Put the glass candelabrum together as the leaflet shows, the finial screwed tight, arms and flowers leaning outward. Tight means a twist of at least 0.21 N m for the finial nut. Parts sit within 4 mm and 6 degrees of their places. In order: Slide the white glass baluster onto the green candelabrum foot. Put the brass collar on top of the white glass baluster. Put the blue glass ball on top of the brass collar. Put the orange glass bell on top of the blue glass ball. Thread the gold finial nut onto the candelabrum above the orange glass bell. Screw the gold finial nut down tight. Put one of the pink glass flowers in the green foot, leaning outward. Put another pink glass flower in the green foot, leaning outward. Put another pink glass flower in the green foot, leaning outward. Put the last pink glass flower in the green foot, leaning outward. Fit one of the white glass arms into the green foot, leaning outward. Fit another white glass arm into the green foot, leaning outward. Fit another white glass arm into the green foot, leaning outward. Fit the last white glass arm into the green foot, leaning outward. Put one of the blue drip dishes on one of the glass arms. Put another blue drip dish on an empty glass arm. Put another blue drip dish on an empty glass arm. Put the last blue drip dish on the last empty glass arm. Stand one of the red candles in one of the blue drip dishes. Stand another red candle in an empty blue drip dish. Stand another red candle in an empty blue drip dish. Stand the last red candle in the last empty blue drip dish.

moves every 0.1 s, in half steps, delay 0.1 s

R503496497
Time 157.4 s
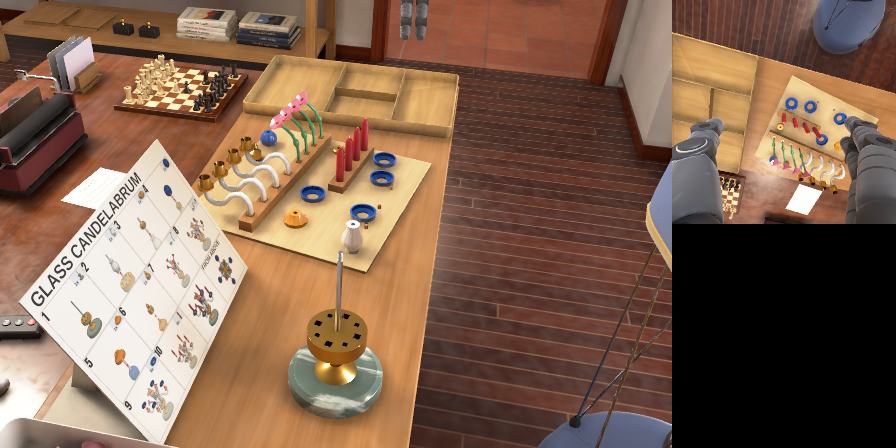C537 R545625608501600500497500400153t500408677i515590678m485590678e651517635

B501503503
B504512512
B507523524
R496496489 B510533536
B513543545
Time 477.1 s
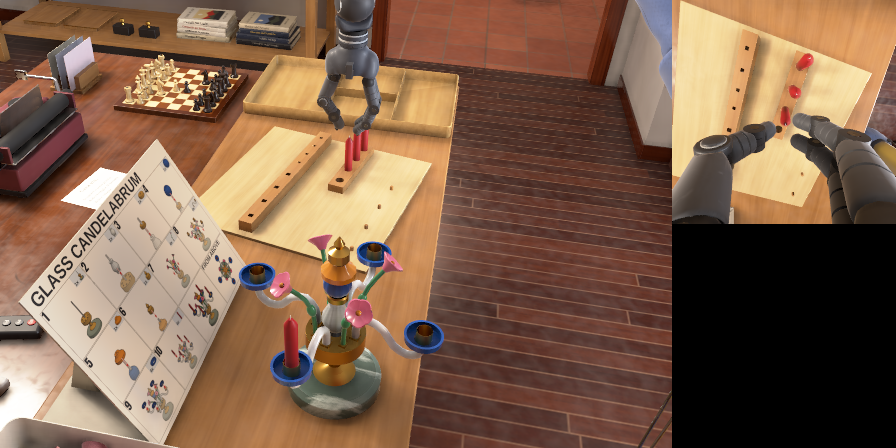C537 R515678584501600500599499485020t500478677i515520678m485520679e616544571

R503540499
R503532499
R503522499
R503514499
R503506499
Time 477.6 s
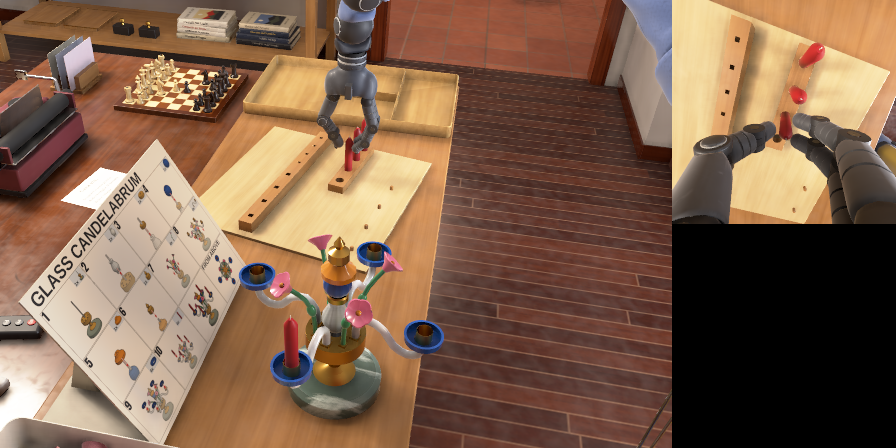C537 R515689584501600500599499485020t500478677i515520678m485520679e613549573

hold
hold
Rt500505500i500495500m500494500
Rt500506500i500494500
Rt500506500i500494500m500494500
Rt500506500i500494500m500493500
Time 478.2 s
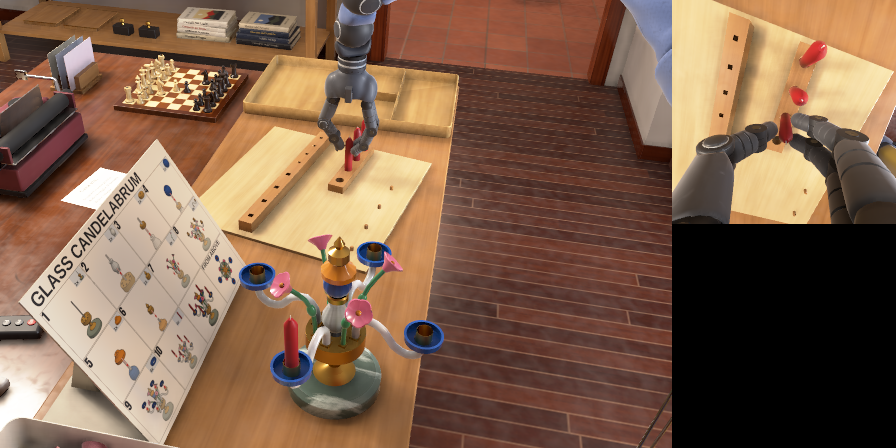C537 R515690584501600500599499485016t500480677i515518678m485518679e613550573

Rt500501499i500494499m500498499
Ri500494500
Rt500503499i500499499m500496498
Rt500507498i500499499m500494498
Rt500506499i500500499
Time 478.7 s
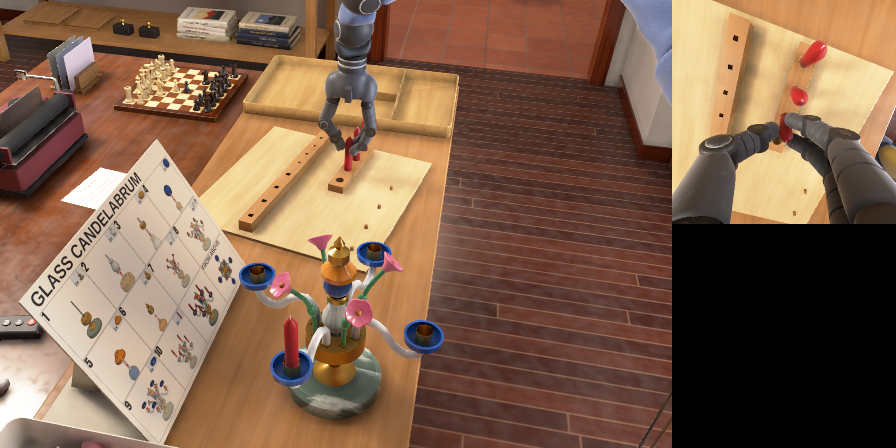C537 R515690584501600500599499485007t500483677i515510678m485514679e613550573

Rm500495499
hold
Ri500498499m500494498
hold
hold
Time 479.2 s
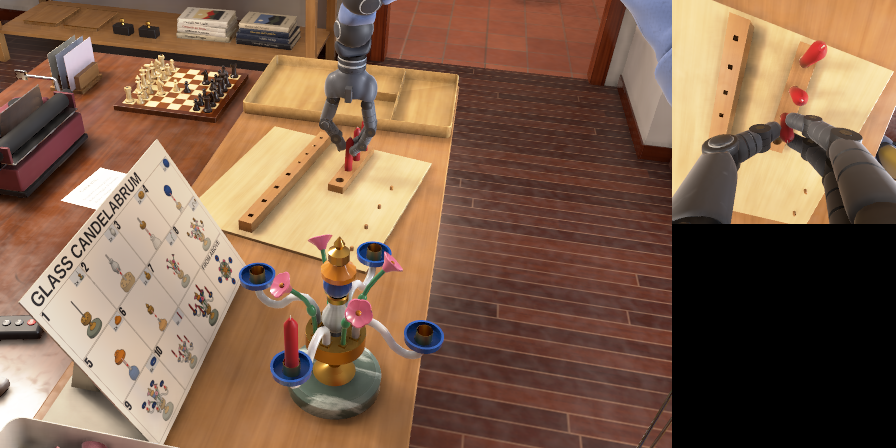C537 R515690584501600500599499485005t500485677i515511678m485514679e613550573

R503480499
R503460497
R504446495
R506442487
R515442463499498502500
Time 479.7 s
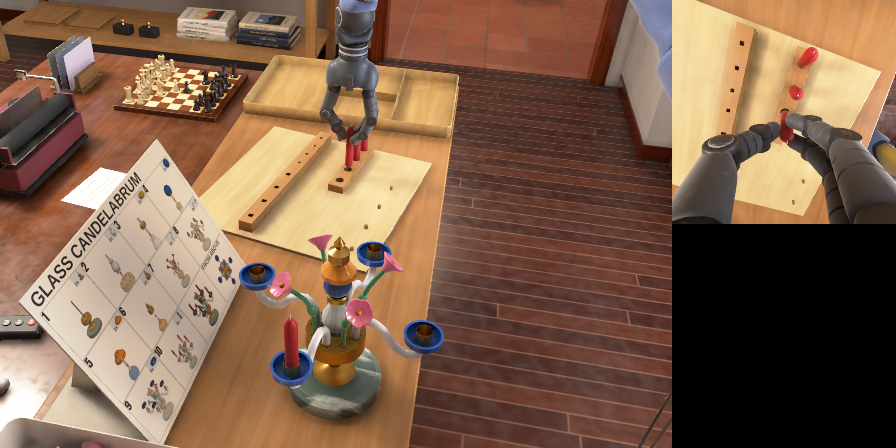C537 R516682584500600501599500485005t500485677i515511678m485514679e615546572

R526444433499496502500t500505498
R534446408500496500500e532478493
R540454389m500493498e530484496
R542464380498496499500
R543468379
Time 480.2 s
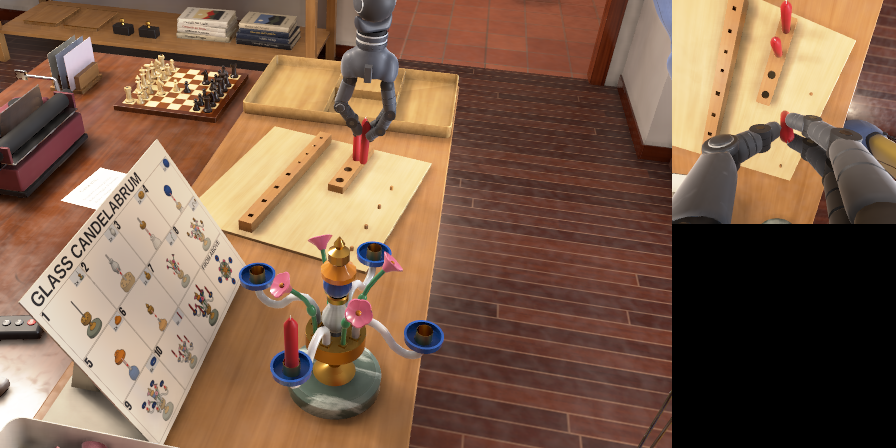C537 R524668561499600501599501488005t500485677i515511678m485514679e625538569

R541472378498496499500
R538472374498496499500
R534470373498496499500
R530470373498496499500
R525472373497496497500
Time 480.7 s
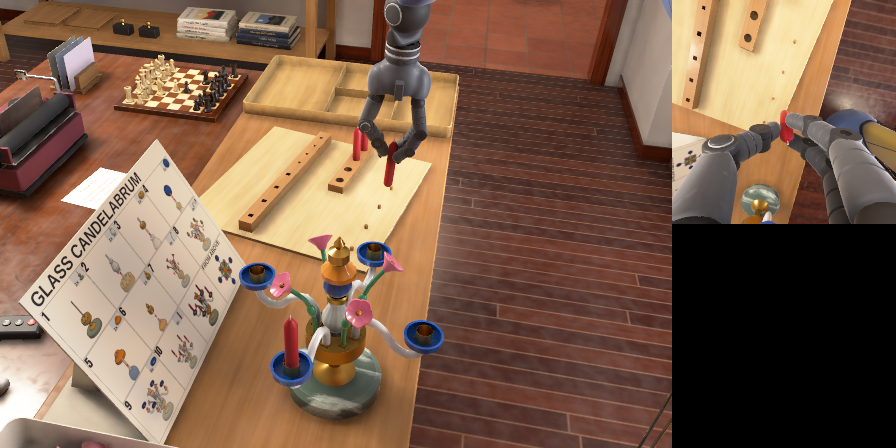C537 R534661527498600502600502492005t500485677i515511678m485514679e630533567

R524472372497496497500
R520472370498496499500
R518472370498496499500
R514472370496496498500
R509472370496496498500e429484467
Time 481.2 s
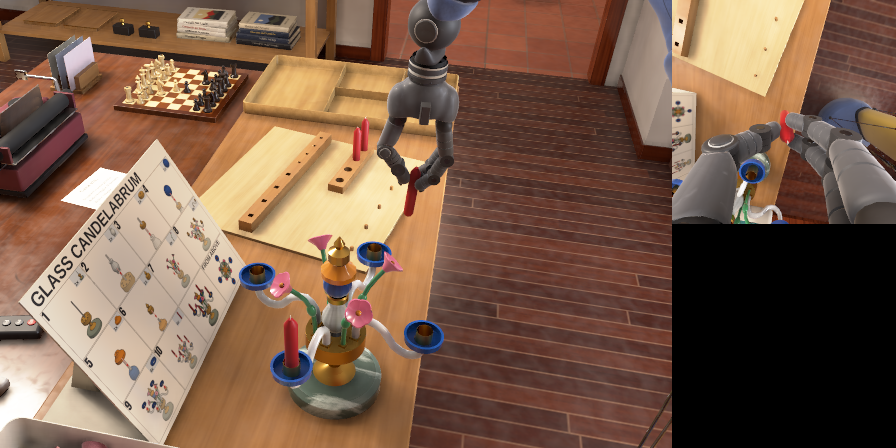C537 R540653492499600503600502495005t500485677i515511678m485514679e618531563

R506472377e430474455
R504472381496498498500e435470450
R502474386496496500500e440466444
R499474387e446462436
R496474384496496500500e444462426
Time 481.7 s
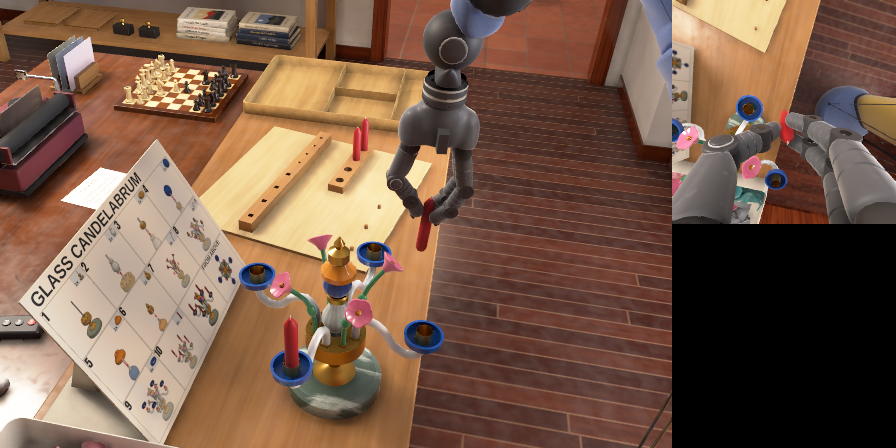C537 R541647459499600503600501499005t500485677i515511678m485514679e598520547

R492474378e444460415
R492476379497498501500e432480427
R493484391497496501500e426506446
R494496412e430518461
R495504429e429536478
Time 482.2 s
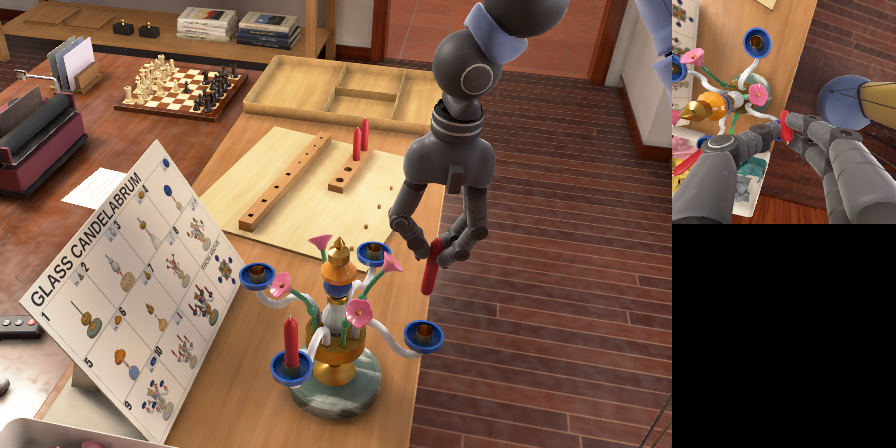C537 R539642428498600503600502502005t500485677i515511678m485514679e581509522

R497510448496498498500e431546492
R500516471e447544504
R501514487e469532510
Re486518511
hold
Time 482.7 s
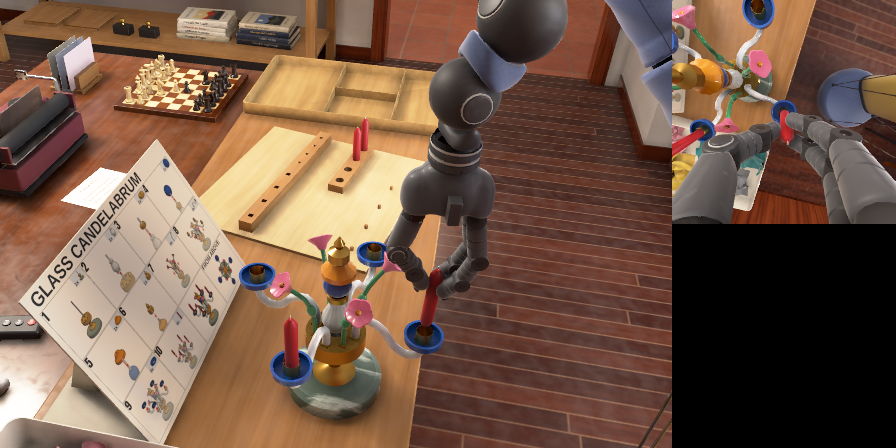C537 R538646419499600502600501503005t500485677i515511678m485514679e567517517

hold
hold
hold
hold
hold
R502498496498500499500
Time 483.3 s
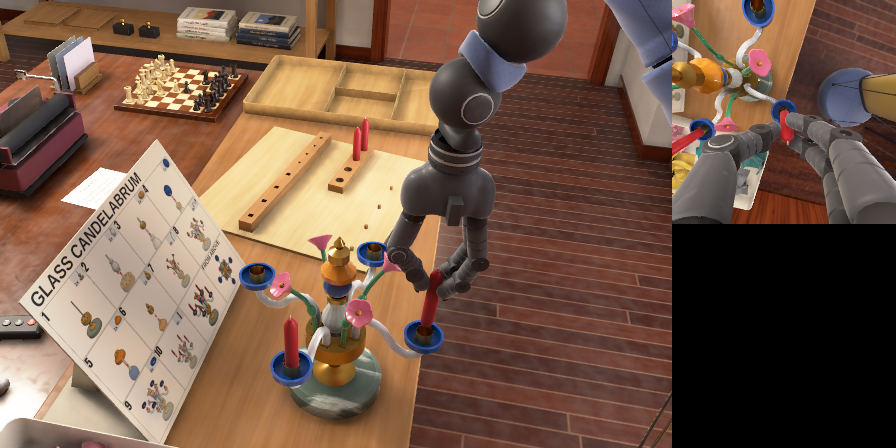C537 R538646419499600501600501503005t500485677i515511678m485514679e566517517

R499502497497500497500
R496506498497500497500
R498506499497500497500
R501506498
R503508499
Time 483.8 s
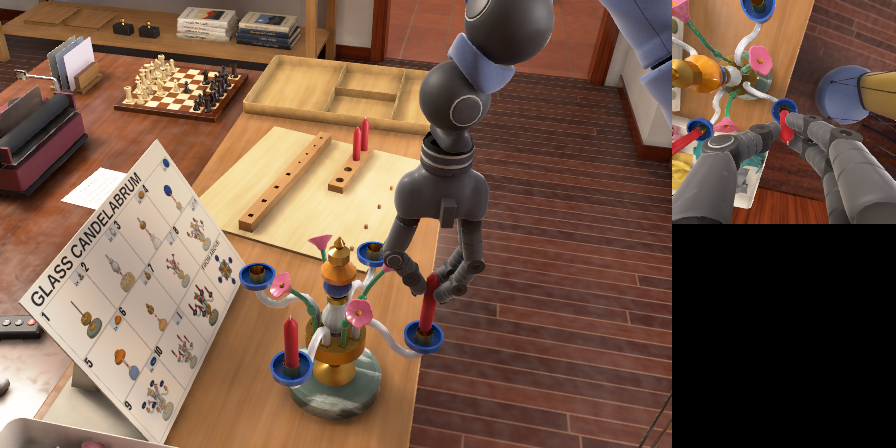C537 R537647419502600499600498503005t500485677i515511678m485514679e565520518

R504508500
R504508500
R503508499
R503508499
R503508499
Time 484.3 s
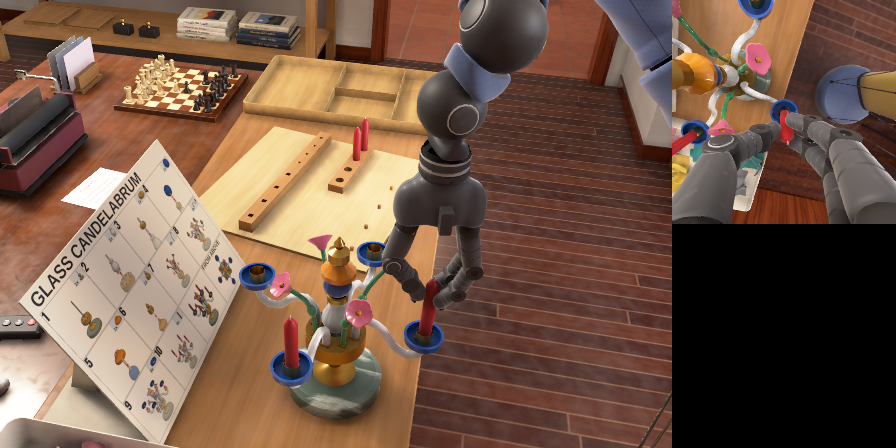C537 R537650419502600499600498503005t500485677i515511678m485514679e563521518

R503508499
R503506499
R503506499
R503504499
hold
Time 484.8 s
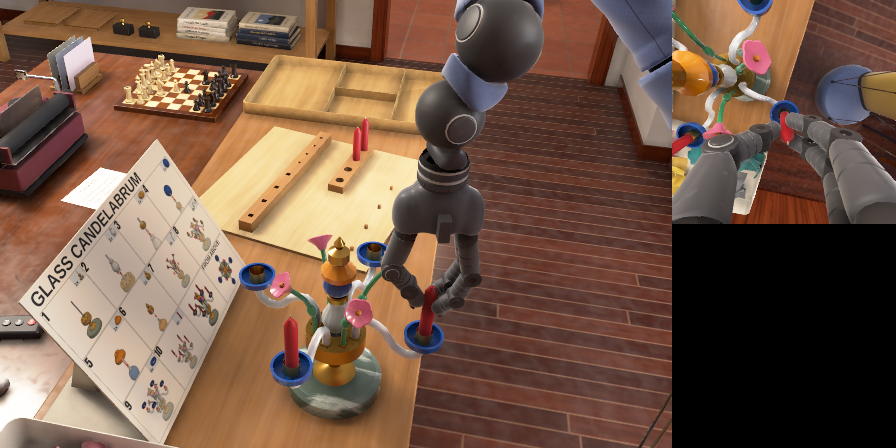C537 R537653419502600499600498503005t500485677i515511678m485514679e562522517

R503498497
hold
R503498499
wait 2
Rt500503499i500499500m500496499
Rt500501500i500499500m500499500
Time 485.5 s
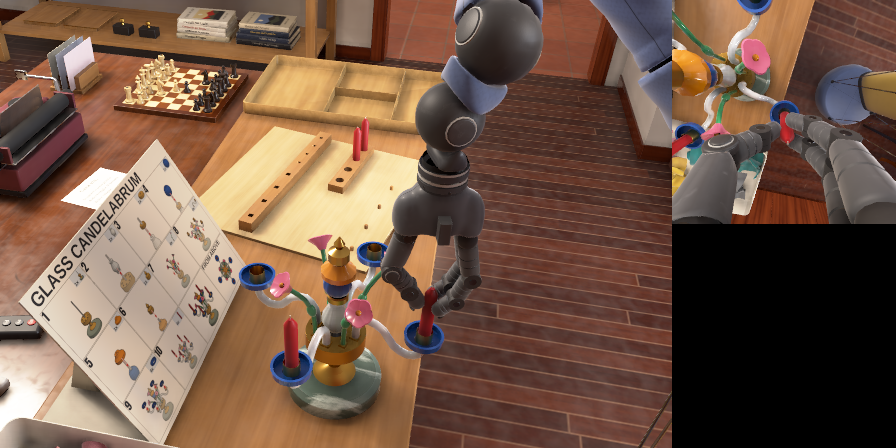C537 R537653419502600499600498503005t500485677i515511678m485514679e562522517

Rt500499500i500501500m500501500
R503498499500502500500t500497500i500503500m500503500
Rt500496500i500504500m500503500
hold
Rt500499500m500503500
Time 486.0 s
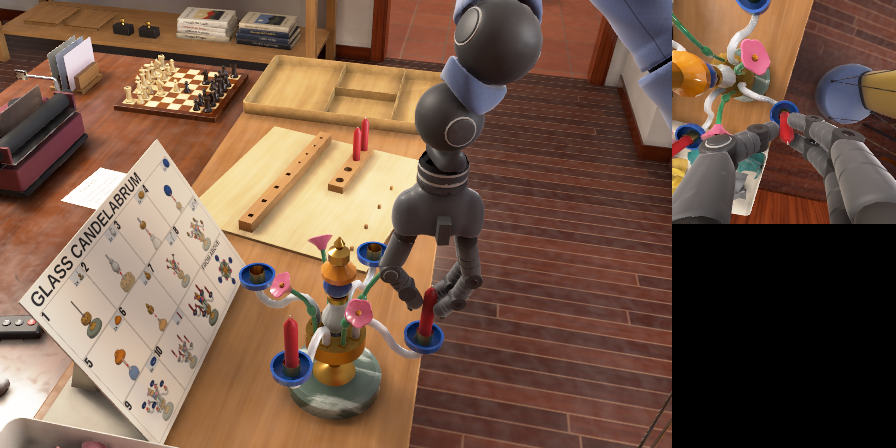C537 R537653419502600499600498502012t500482677i515514678m485517680e561522517

Ri500502500m500501499
R503494499t500498500i500504500m500502499
R503480499t500497499i500505500m500503499
R503462499m500502499
R502440501
R502428510
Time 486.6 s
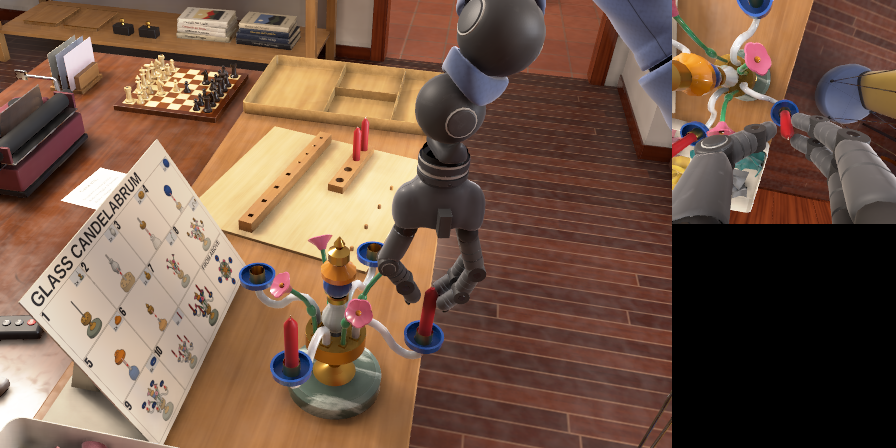C537 R537649419502600499600498502019t500479677i515519678m485520678e564521518

R500440548502502501500e544506558
R496464591502504501500
R492490617500504500500
R492508624
R491516619502504501500
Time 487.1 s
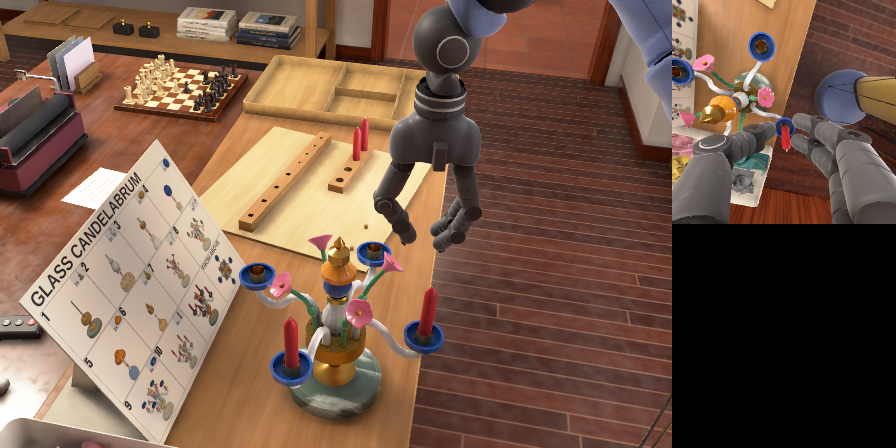C537 R536637437502600498600498500020t500478676i515520678m485520678e577525537

R493518611e535580587
R496518599506502501500e528576572
R497516587506502501500e526568558
R496516580e530556549
R496514575504502502500e546522534
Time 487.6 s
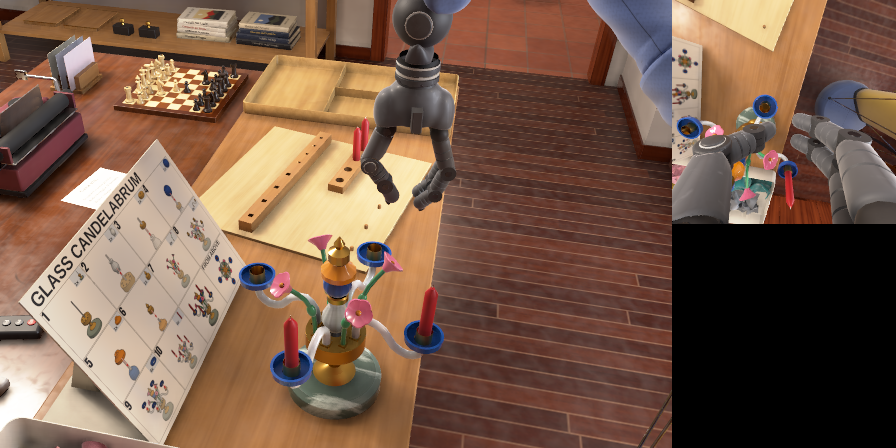C537 R533642466501600497600498497020t500478676i515520678m485520678e587548561

R497514573e561484519
R497512573504502502500e570456506
R497514582504504502500e578446498
R494518599e575470508
R493520611502502501500e567502522
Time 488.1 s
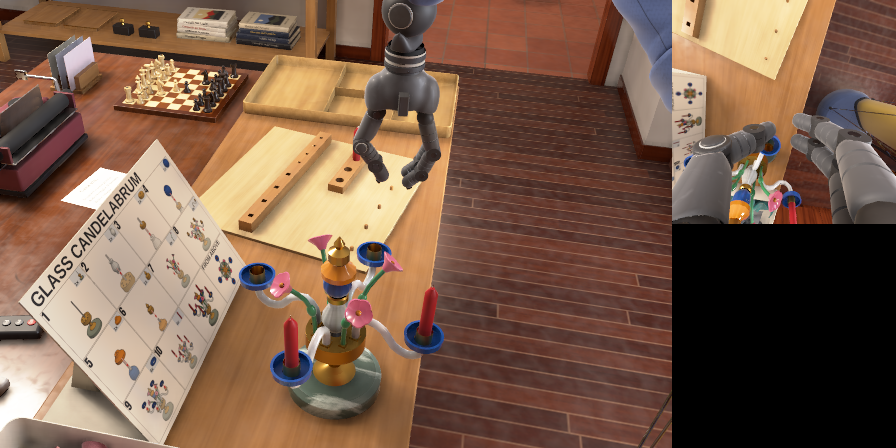C537 R531647488501600499600499495020t500478676i515520678m485520678e605543567

R492520617502504501500e562510524
R493522620e555506519
R493520620503504503500e550498510
R493522620e543466489
R493522620504502502500e531460481
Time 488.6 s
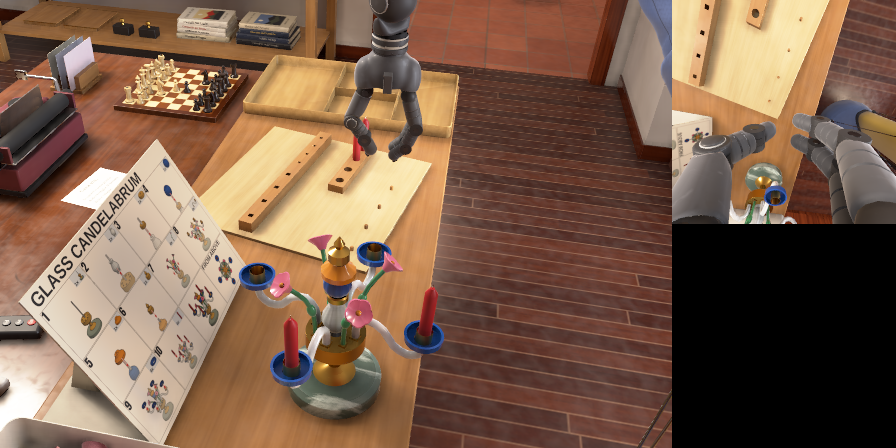C537 R528654521501600498600499492020t500478676i515520678m485520678e622543572

R493520620504504502500e521484492
R491522621
R490522623503502503500
R491522621503504503500
R492524617
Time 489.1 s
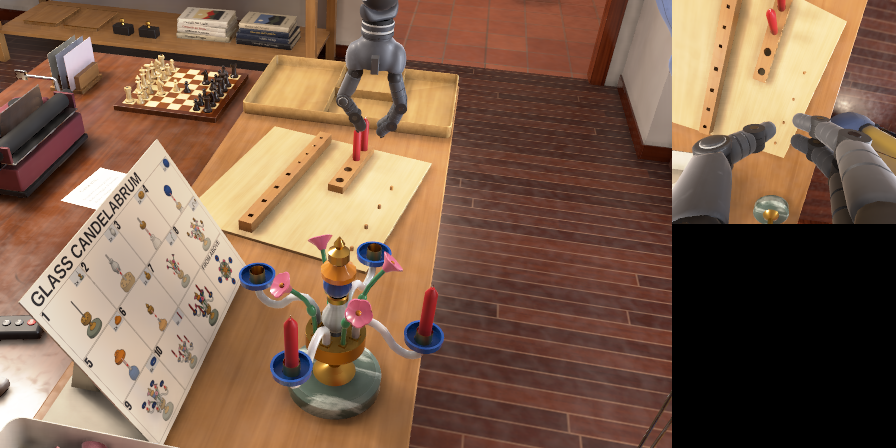C537 R525661555500600498599499490020t500478676i515520678m485520678e629538570

R492526613502502501500
R494528605502504501500
R492530593
R494530576504502502500
R496530556
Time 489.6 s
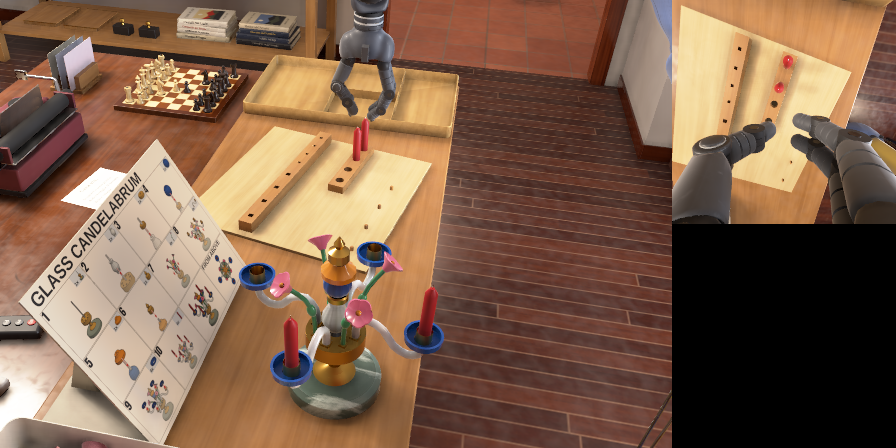C537 R522669586500600498599500487020t500478676i515520678m485520678e626542572

R496526538
R498522519
R500516504
hold
hold
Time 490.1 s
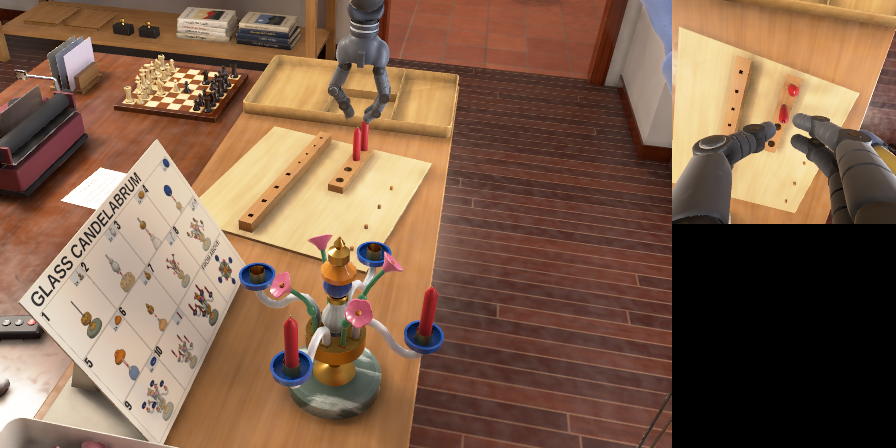C537 R521676596500600499599500486020t500478676i515520678m485520678e622545573

hold
hold
hold
R500510500
R497524501
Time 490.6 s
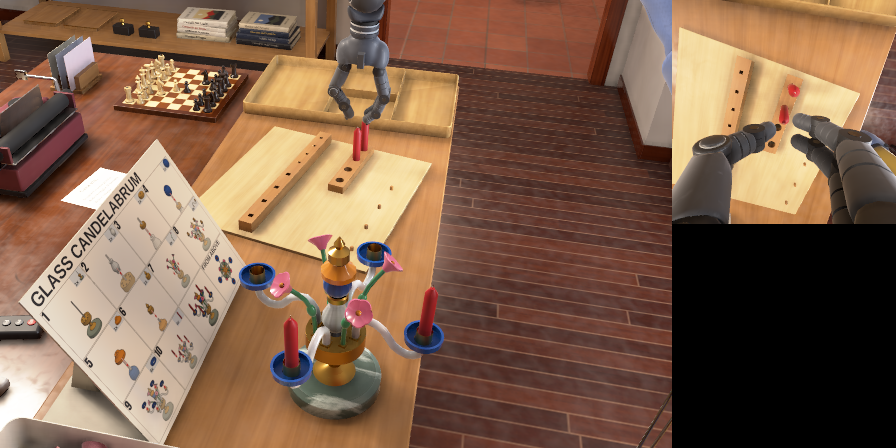C537 R521677596500600500599500486020t500478676i515520678m485520678e622545573

R498536499
R501540498
R501536498
R501528498
R503520499e489526510
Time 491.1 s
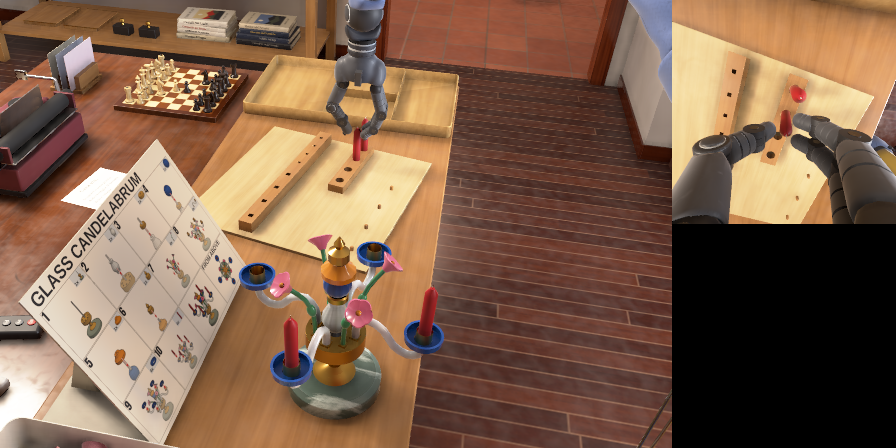C537 R520687596500600499599500486020t500478676i515520678m485520678e619550575

R503514499
R503506499
hold
hold
Rt500504500i500496500m500496500
Ri500495500m500495500
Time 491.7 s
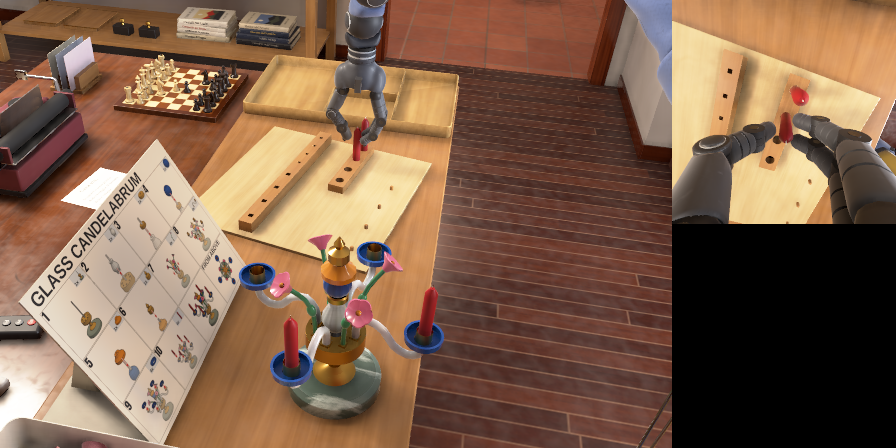C537 R520690596500600500599500486020t500478676i515520678m485520678e619553576

Rt500504500i500495500m500495500
Rt500504500i500495500m500495500
Rt500504500i500495500m500495500
Rt500504500i500495500m500495500
Rt500499500i500495500m500500499
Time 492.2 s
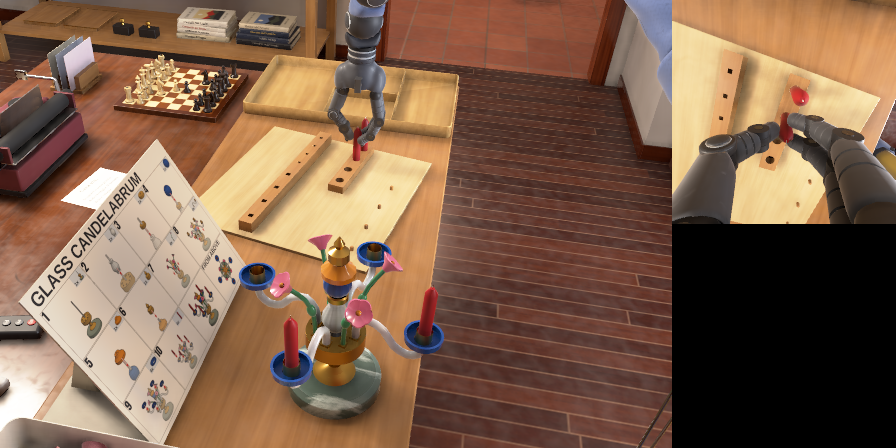C537 R520690596500600500599500486008t500484677i515513678m485514679e619553576

Ri500495500m500501499
Rt500504499i500499499m500496499
Rt500506498m500495499
Rt500505499i500499499
Rt500503499i500498499
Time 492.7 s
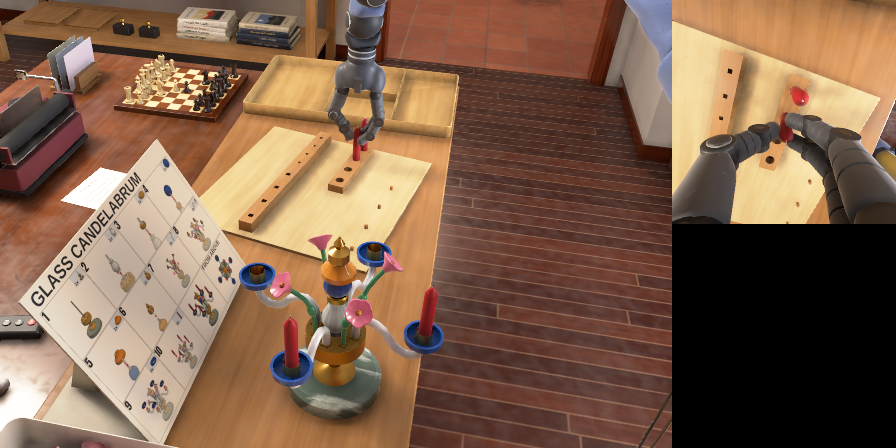C537 R520690596500600500599500486006t500484677i515511678m485514678e619553576

hold
hold
R501480498
R503464499
R503450497500502500500
R501442494500504500500
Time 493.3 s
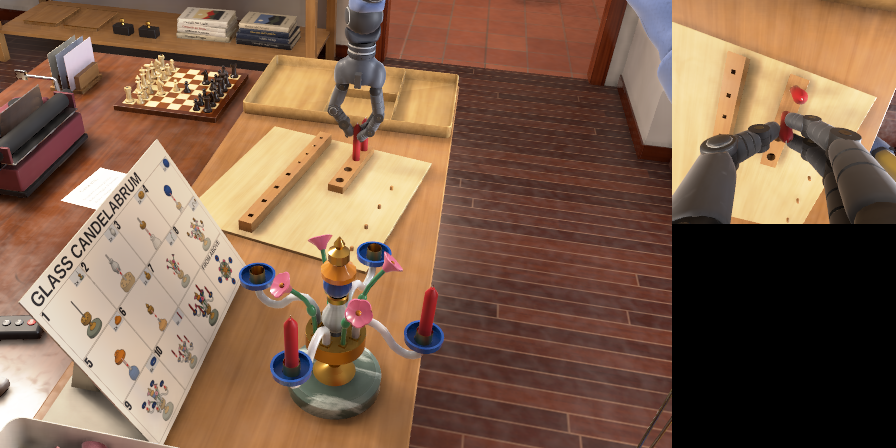C537 R520688596500600500599500486006t500484677i515510678m485514678e620551575

R493430486500508500500
R485422471500512500500
R470422445500516500500
R456430418499520497500t500504498m500495498e468500494
R446446402499520497500
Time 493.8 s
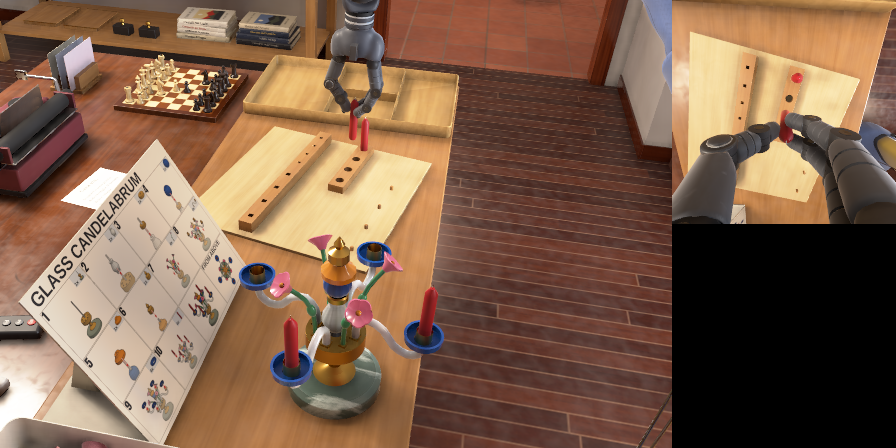C537 R516668589499600500597501477006t500484677i515510678m485514678e621543572

R441462398498518499500
R441472394498516499500t500504499
R443474390498516499500
R446474387500516500500
R451474387500516500500
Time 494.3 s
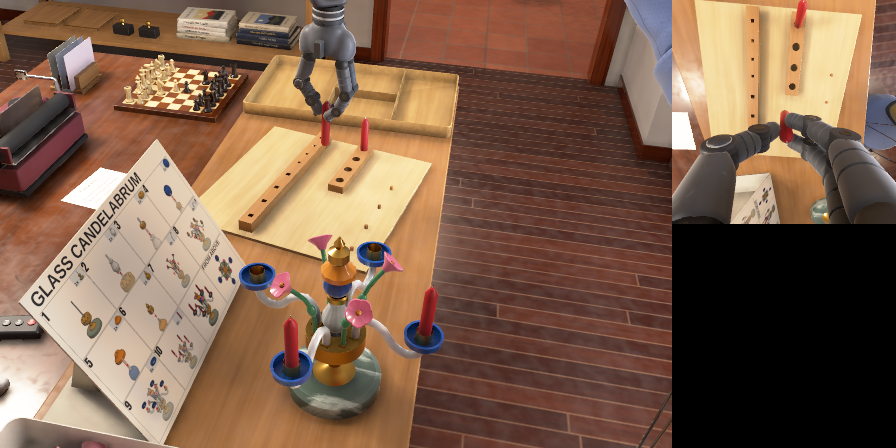C537 R500658560500600500592500460005t500484677i515510678m485513678e608546569

R455474387498516499500
R458476386497516501500
R462476386497516501500
R467476386497516501500
R471474386498516499500
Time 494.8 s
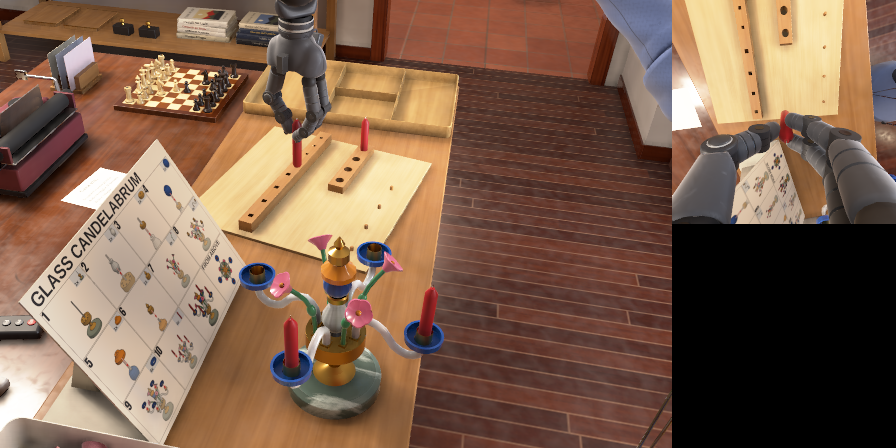C537 R488652529500600500584500446005t500484677i515510678m485513678e590547563

R475474383498518499500
R476474379497518501500
R479472378497516501500
R483472378497516501500
R489474376497516501500
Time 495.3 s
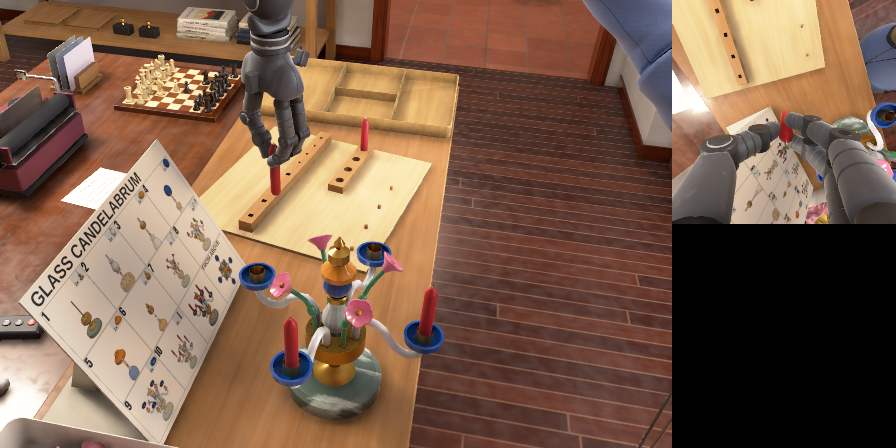C537 R480646496501600501574500433005t500484677i515510678m485513678e574540548

R492476379497516501500
R494478383497514501500
R495484396497514501500e467468434
R495492410497512501500
R497502426497508501500
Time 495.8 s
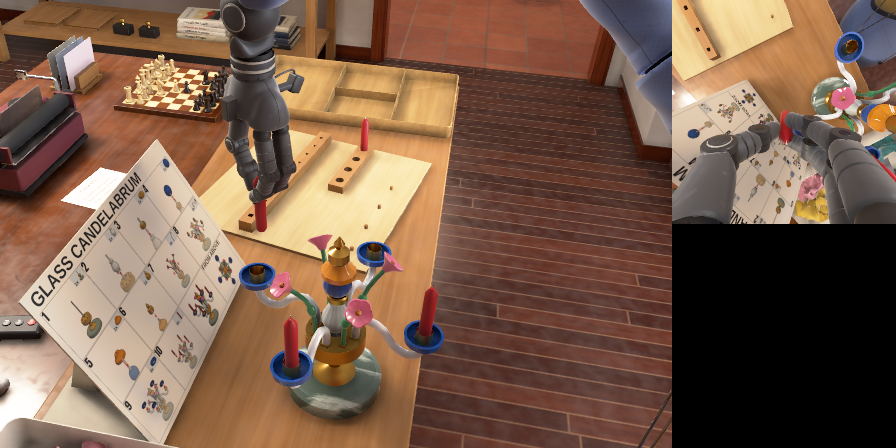C537 R477641463501600501563500422005t500484677i515510678m485513678e563530528

R498512446497506501500
R499514469497504501500
R501514487
R503506495
hold
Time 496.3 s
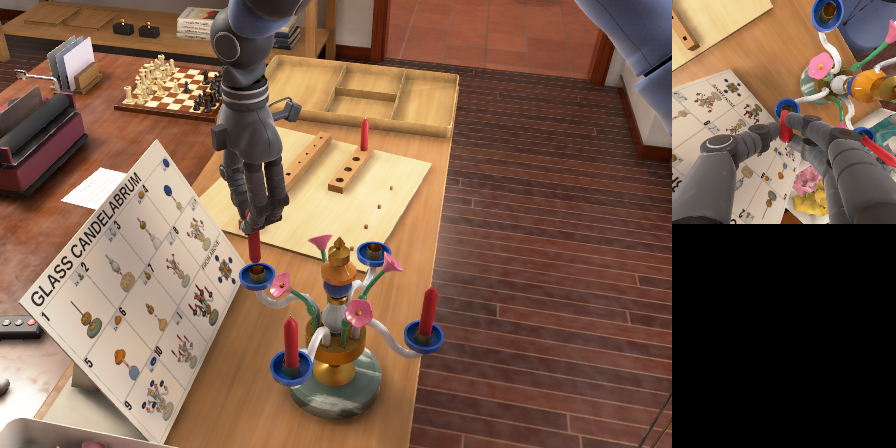C537 R476645450501600500558500419005t500484677i515510678m485513678e557529521

hold
hold
R503498499
hold
hold
hold
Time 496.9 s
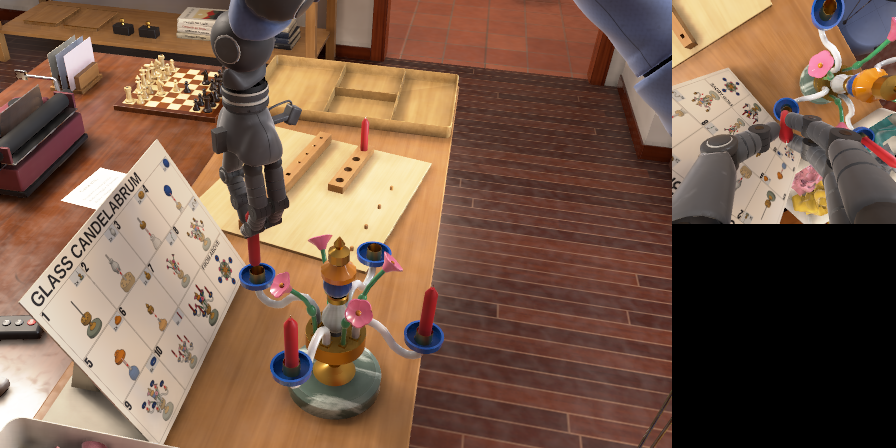C537 R476645450500600500559500419005t500484677i515510678m485513678e557529521

hold
hold
R504496500
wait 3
R503500499498500499500
R503506497
R505508498499500497500
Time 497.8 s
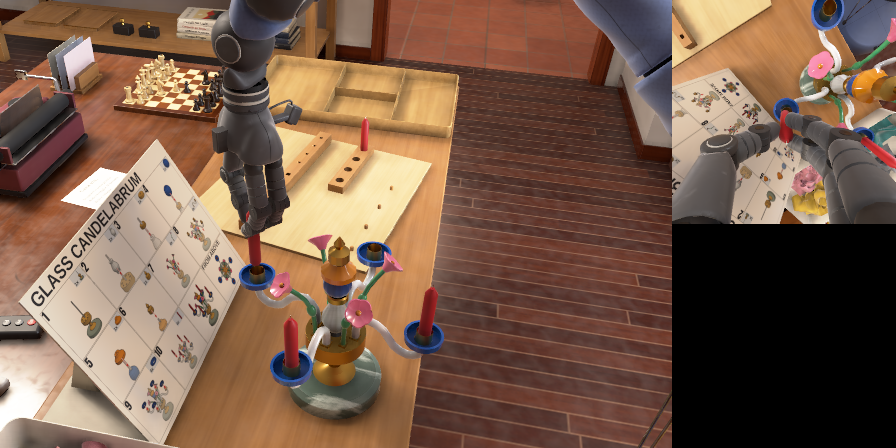C537 R476646450501600499559499419005t500484677i515510678m485513678e557530521

R505508498
R503506499
R503506499
R503506499
R503508499
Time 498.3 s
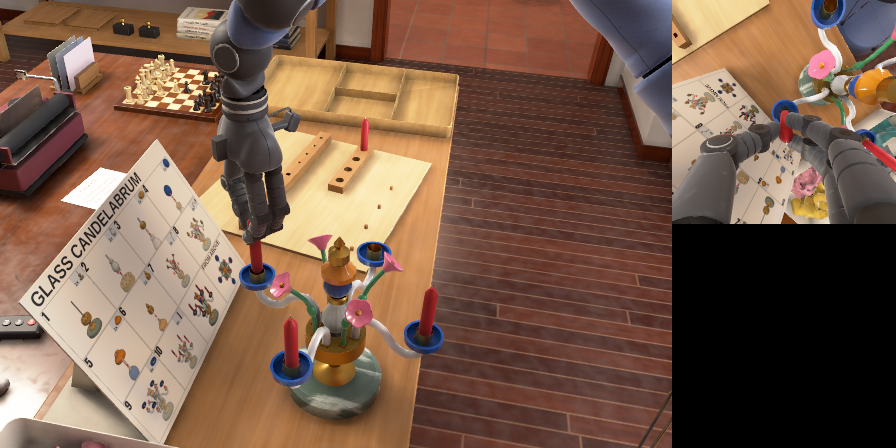C537 R477649450502600499559498419005t500484677i515510678m485513678e556531521

R504508500
R505508498
R503508497
R503506499
R503506499
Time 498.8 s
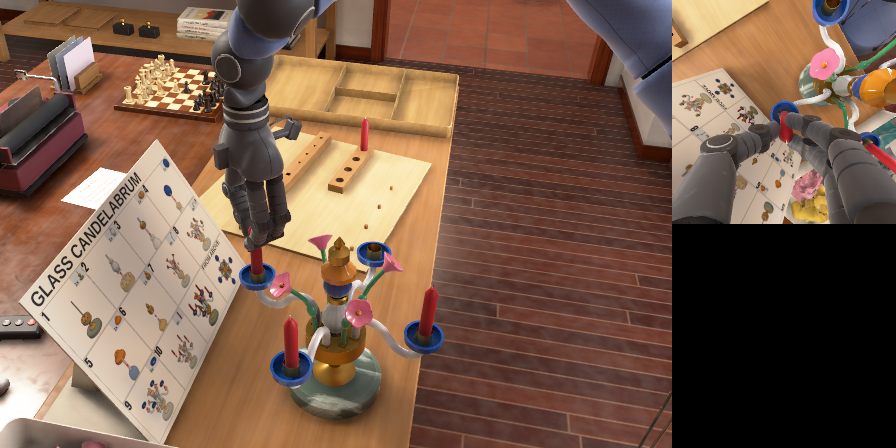C537 R477652450502600499559498419005t500484677i515510678m485513678e555532522

R503506499
R503502499
R503498499
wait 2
Rt500502499i500499500m500497499
R503498499500502500500t500501500i500499500m500499500
